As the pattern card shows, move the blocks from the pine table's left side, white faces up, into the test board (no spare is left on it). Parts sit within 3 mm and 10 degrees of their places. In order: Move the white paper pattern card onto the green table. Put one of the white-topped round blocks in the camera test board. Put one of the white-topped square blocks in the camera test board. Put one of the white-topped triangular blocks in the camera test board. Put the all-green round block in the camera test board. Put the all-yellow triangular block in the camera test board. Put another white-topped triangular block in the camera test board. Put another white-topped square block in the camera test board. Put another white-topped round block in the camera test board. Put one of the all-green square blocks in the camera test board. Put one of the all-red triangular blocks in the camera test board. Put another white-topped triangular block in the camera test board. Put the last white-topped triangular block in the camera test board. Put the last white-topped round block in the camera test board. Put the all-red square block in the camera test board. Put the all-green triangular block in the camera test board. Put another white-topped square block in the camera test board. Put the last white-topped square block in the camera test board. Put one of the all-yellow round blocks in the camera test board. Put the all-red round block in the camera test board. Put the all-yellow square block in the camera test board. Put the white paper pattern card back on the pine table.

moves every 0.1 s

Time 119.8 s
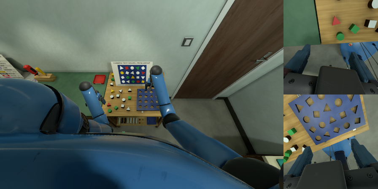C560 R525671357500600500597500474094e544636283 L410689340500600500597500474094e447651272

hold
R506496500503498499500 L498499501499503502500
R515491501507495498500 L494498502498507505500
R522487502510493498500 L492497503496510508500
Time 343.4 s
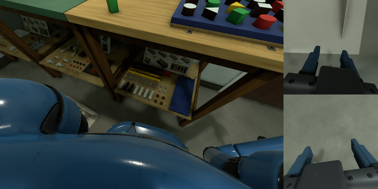C560 R682653236536588468447491415094e595644240 L338699284512597519579503438050e411642264

R496495484498517495500 L525521521514499489500
R496495484497516495500 L525519521514498489500
R496494485497516495500 L525517521514498490500
R496494485498517494500 L525514520514497490500
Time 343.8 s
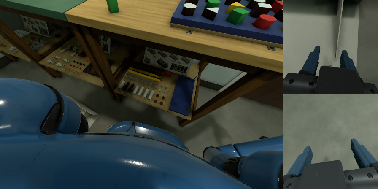C560 R680650229533583456427493432094e595644240 L349708294527588540581503441050e412642264

R495493485498516493500 L524512519514496490500
R495493486497516493500 L523510519513495490500
R495493487497516494500 L521508518513495490500
R495494489498513494500 L517505515511495492500
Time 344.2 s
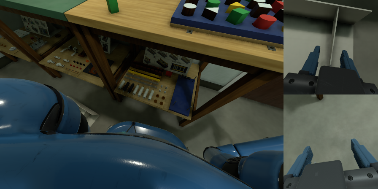C560 R677647222529578444411501455094e595644240 L361713304536571561585501448050e414643263

R496495491498509495500 L513503511508496494500
R498498495498505498500 L508501505504498496500
L502500501
R500500501500500500500
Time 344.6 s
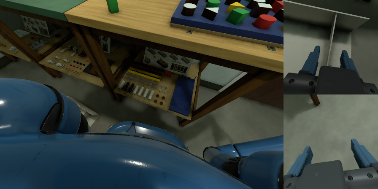C560 R677646220527576441408503461094e595644240 L363713306538566565587499450050e415644262

hold
R500499500
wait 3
L499500500
hold
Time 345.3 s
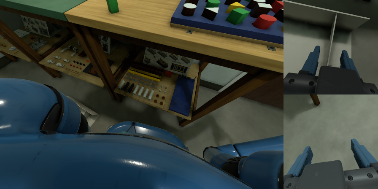C560 R677646220527576441408503461094e595644240 L363713306538566565587499450050e414644262

hold
hold
L507509511501499500484
L513518522
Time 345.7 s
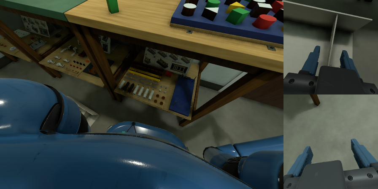C560 R677646220527576441408503461094e595644240 L365716309537565566587500451050e415644263

R500500500 L514521523
L511519520
L508516516
L506511511
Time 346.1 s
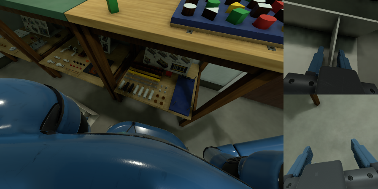C560 R677646220528576441408503461094e595644240 L370724317537565566587500451034e415643266

L503505506
L501502502
L500500500
L500500500500500501466
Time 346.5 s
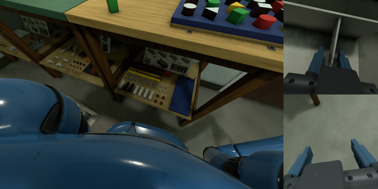C560 R677646220528576441408503461094e595644240 L370725318537565566587500451034e414643267

hold
hold
hold
hold
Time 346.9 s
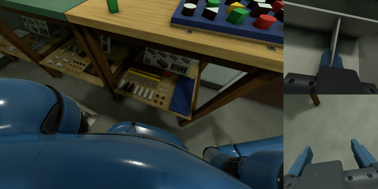C560 R677646220528576441408503461094e595644240 L370725318537566566587501451007e415643267

hold
hold
hold
L498495495495499503500
L496490489489499506500
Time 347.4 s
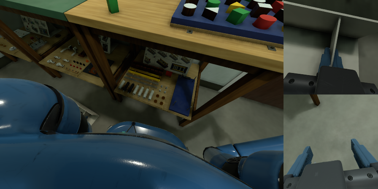C560 R677646220528576441408503461094e595644240 L370724317535570562587500451007e417645267

L494487487486499508500
L494486487486499508500
L494487487485499509500
L494489487485499510500
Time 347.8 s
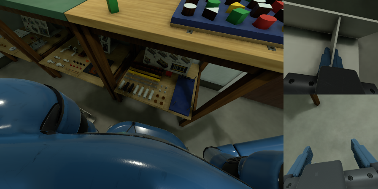C560 R677646220528576441408503461094e595644240 L367718310524587543588499453007e428648266

L495490488485500509500
L495491489485500509500
L495492489485500509500
L496492490485500509500
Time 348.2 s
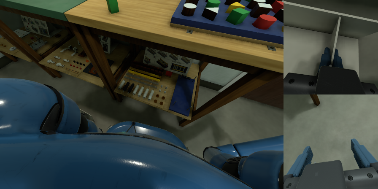C560 R677646220528576441408503461094e595644240 L366715306513596524589499454007e433650266

L495492491484500509500
L495494490484499509500
L496495491485499509500
L496495491485500509500
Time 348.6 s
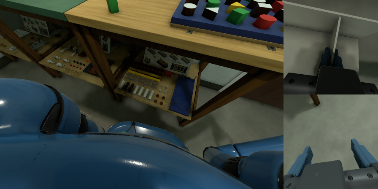C560 R677646220528576441408503461094e595644240 L364712301499600496590499456007e436650268

L496495491484500509500
L496497492484499509500
L496498492484499509500
L495498492484500509500
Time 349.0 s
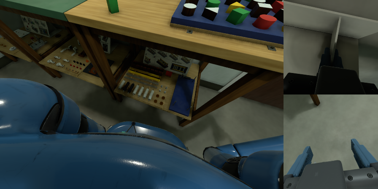C560 R677646220528576441408503461094e595644240 L362711297487595471590499457007e436650270

L495499492484500509500
L496500492484499508500
L496501492484499508500
L495502492484500509500
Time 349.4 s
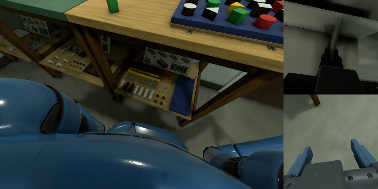C560 R677646220528576441408503461094e595644240 L360712293477582448591499459007e435649274

L496503492484500509500
L496504492484499508500
L495505491484499508500
L495507491485500508500
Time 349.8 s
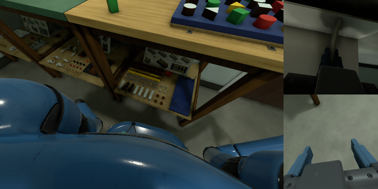C560 R677646220528576441408503461094e595644240 L358715289469563428592500460007e431647280

L496507492487500506500
L497506494490499504500
L498503497495499502500
hold
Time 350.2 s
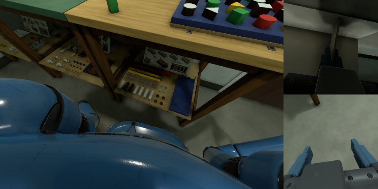C560 R677646220528576441408503461094e595644240 L356717287465551422592500460007e426644286

hold
L500500499500499500527
hold
hold
hold
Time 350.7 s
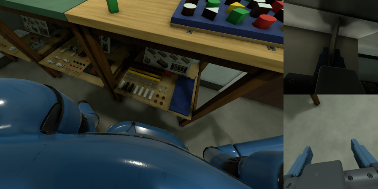C560 R677646220528576441408503461094e595644240 L356717287466551421592500460023e425644287

hold
hold
L501499502
L505494510
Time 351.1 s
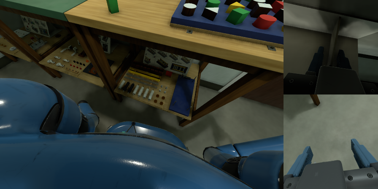C560 R677646220528576441408503461094e595644240 L357717287466552421592500461034e425644287

L508488519
L511483526
L514480529
L519482522
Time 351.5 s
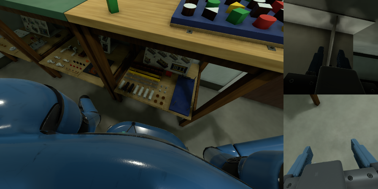C560 R677646220528576441408503461094e595644240 L361711296466552421592500460034e428643290

L523485513
L525486508
L523487508
L514492505
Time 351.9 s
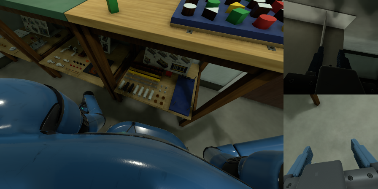C560 R677646220528576441408503461094e595644240 L372703303466552422592500460034e435646287

hold
hold
hold
hold
B498495500
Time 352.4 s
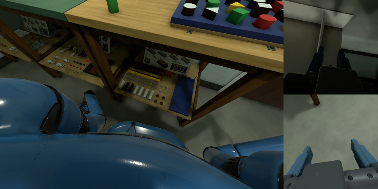C560 R677646220528576441408503461094e595644240 L373703303466552421592500461034e435646287

B495487500
B491477500
B487469501
B485461501
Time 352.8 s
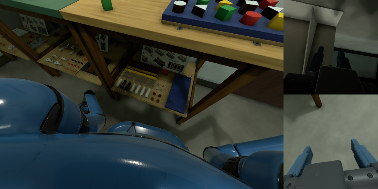C560 R677646220528576441408503461094e595644240 L373703303466551421592500461034e435646287

B483455501
B481451501
B479448501
B478446501
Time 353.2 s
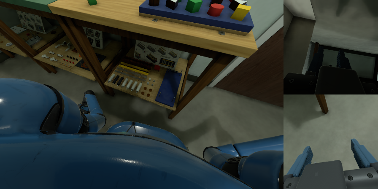C560 R677646220528576441408503461094e595644240 L373703303466552421592500461034e435646287

B478446501
B479447501
B480451500
B482455500
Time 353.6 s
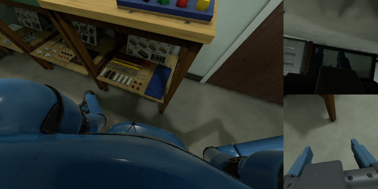C560 R676646220527576441408503461094e594644240 L373703303466551421592500461034e435646287

B485462501
B488469501
B491477500
B495486500
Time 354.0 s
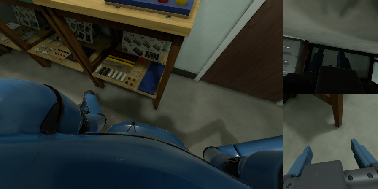C560 R677646220527576441408503461094e595644240 L373703303466552421592500461034e436646286

hold
hold
hold
hold
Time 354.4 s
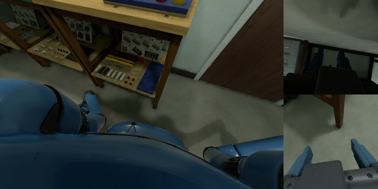C560 R677646220528576441408503461094e595644240 L373703303466552421592500461034e435646287

hold
hold
R502501513501495501500 L493501501502505497500
R504503527501489503500 L486502503503509494500
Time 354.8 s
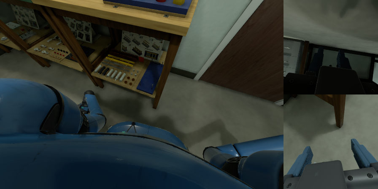C560 R677646221528576441408503460094e594644241 L373703303466552422591500460034e435647286

R504504535501485504500 L482503504503512493500
R503504538502484504500 L480504504504514492500
R502504540502484504500 L479505505504515492500
R501504541501483504500 L479505506504516493500
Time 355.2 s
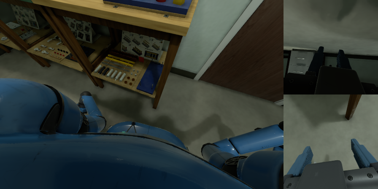C560 R678648240537580452422498438094e593644245 L363705306457562434580491440034e435647283

R499504541501483504500 L480506507504516494500
R497504541502483503500 L480506507503516495500
R495504540502483503500 L479505507502517496500
R494504540501483504500 L479504508503517497500
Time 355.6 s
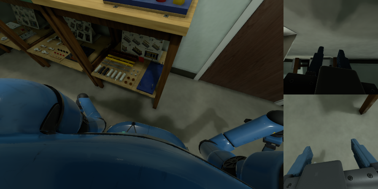C560 R677650258544582464441496419094e591644249 L354707309448568449561488422034e436648280

R492504541501483504500 L480503509502517497500
R491503541501483503500 L481502509501517498500
R489503540501483503500 L481500509501517499500
R487503539501483503500 L481499508501518500500
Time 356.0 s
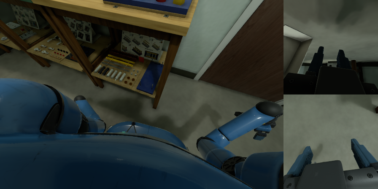C560 R674651274547585475461494408094e589644253 L346708312440571463541488410034e436649278

R486503539501483503500 L481497508501518501500
R484503539501484503500 L482496509500517502500
R483503538501484503500 L483495509499517503500
R481503538501483503500 L483493508499517504500
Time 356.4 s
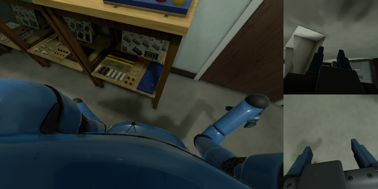C560 R666653294547587490490494401094e586644256 L337707316430570483512488401034e436649275

R480502537500483503500 L484491508499516505500
R478502536500483502500 L484490507499516506500
R476502535501483502500 L485489507498516507500
R475502535501483502500 L485488506497516508500
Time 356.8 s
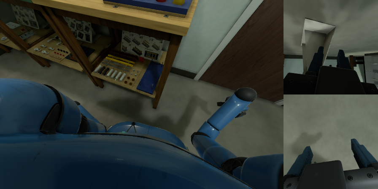C560 R656654310546589502517494402094e583644259 L329702320422563500489486402034e437650272

R474502534501483503500 L486489506497515509500
R472501533501483503500 L487489505497514509500
R471501531501483502500 L489488504496513510500
R470501530501483502500 L490489503496512511500
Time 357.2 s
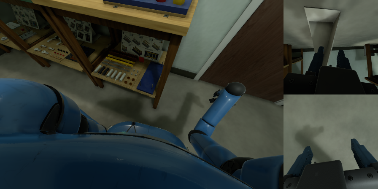C560 R644655325540590515542496409094e580644262 L324697322416552515470477407034e438650270

R468501530500483502500 L492492503496511509500
R468501528500483501500 L494494502497508507500
R472501523501485501500 L497497501499504504500
R478500517501489502500
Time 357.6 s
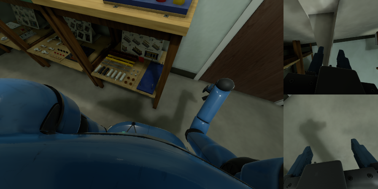C560 R630655337534591524564497423094e577644264 L321695323413544523462469413034e438651269

R488500508501494501500
hold
R500500500
hold
